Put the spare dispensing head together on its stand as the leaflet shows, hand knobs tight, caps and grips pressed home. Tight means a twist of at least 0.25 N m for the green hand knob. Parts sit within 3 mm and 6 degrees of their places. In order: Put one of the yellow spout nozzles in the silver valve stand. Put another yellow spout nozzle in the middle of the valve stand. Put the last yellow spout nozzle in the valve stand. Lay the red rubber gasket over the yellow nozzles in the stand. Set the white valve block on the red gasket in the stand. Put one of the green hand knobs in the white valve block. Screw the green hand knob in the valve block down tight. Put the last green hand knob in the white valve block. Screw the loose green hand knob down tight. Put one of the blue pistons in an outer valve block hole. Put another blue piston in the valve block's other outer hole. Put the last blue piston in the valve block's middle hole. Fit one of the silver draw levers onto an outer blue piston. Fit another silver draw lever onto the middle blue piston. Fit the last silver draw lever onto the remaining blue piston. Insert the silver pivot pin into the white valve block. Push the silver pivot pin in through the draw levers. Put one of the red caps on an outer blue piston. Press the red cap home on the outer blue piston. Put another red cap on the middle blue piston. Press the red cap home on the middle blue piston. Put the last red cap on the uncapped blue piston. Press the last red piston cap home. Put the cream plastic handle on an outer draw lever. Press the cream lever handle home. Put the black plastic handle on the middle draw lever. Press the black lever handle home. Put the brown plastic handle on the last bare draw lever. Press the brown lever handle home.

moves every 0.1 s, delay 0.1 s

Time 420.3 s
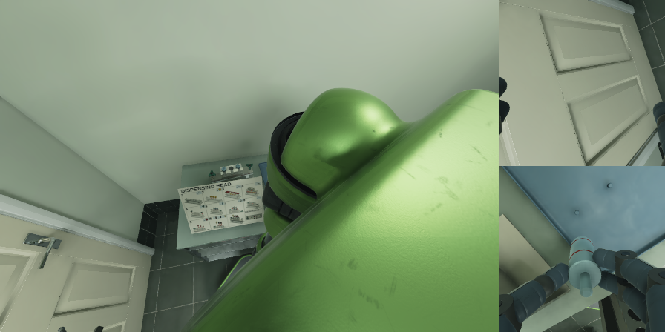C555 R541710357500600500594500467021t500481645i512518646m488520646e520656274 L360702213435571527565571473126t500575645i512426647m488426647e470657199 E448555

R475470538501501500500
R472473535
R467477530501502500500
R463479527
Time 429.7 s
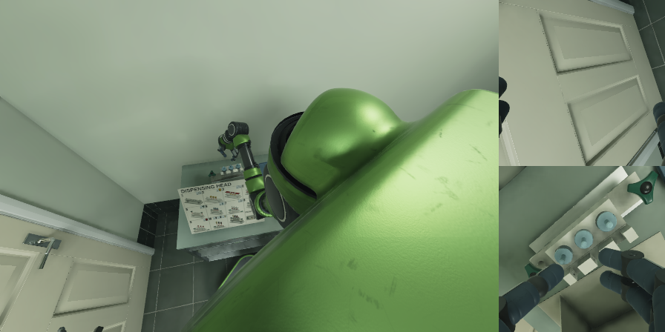C555 R473687401500600501594500467031t500475645i512523646m488523646e517652316 L360702213435571527565571473126t500575645i512426647m488426647e471657199 E448555

B483482500
B475472500
B467464500
B461457500
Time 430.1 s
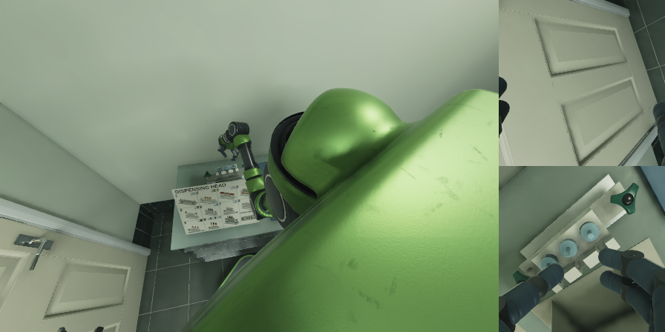C555 R478687401501600501594500466031t500475645i512523646m488523646e522652316 L364702214435571528565571472126t500575645i512426647m488426647e476656199 E448555

B457453500
B456451500
B456451500
B457454500
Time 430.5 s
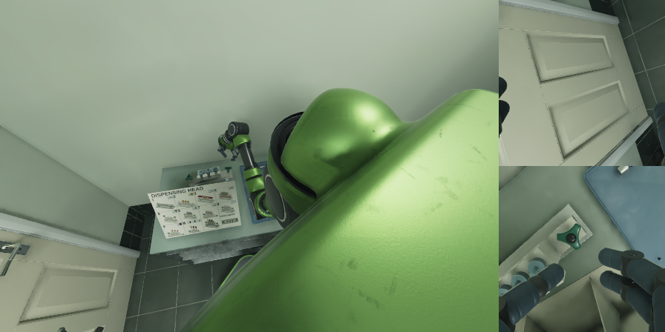C554 R480684400500600500594500466031t500475645i512523646m488523646e523649315 L367699212435571527565571473126t500575645i512426647m488426647e477654198 E448555

B461458500
B467464500
B474471500
B482480500
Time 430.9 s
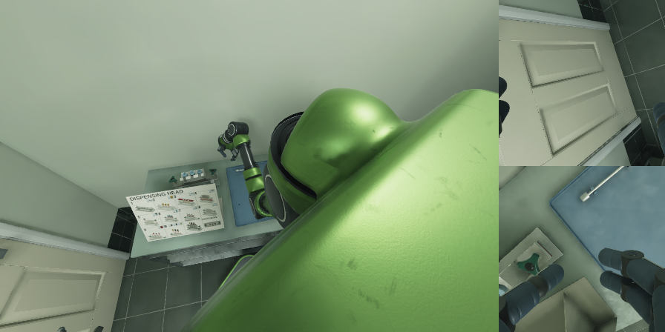C555 R473686397500600500594500467031t500475645i512523646m488523646e516652312 L360701209434570527565571473126t500575645i512426647m488426647e470656195 E448555

B491490500
hold
hold
hold
